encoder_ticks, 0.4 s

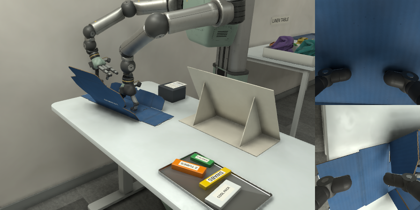R joints 85 38 -116 58 -67 43 -8, 550 -289 824, -26 45 -85, -43 74 52, 40, tips 0 -29 128, 23 101 130, 0 28 131, -23 100 131. L joints 84 4 -119 83 -59 -3 106, 483 -3 753, 1 -1 -100, -46 89 -1, 40, tips 0 30 128, 23 -102 130, 0 -28 130, -23 -101 130. Torso joints 746. Base. Camera 822 1363 1361, -32 -87 -38, -94 34 2
3011,2478,728,2707,1287,2533,1955,40,0,-29,128,23,101,130,0,28,131,-23,100,131,2999,2098,691,2991,1376,2010,3260,40,0,30,128,23,-102,130,0,-28,130,-23,-101,130,746,0,0,2048

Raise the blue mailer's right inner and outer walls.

2970,2522,743,2726,1327,2481,1969,40,0,-30,129,23,103,128,0,29,130,-23,103,128,2984,2089,681,2970,1384,2012,3249,65,0,36,132,23,-104,128,0,-47,138,-23,-103,128,745,0,0,2048
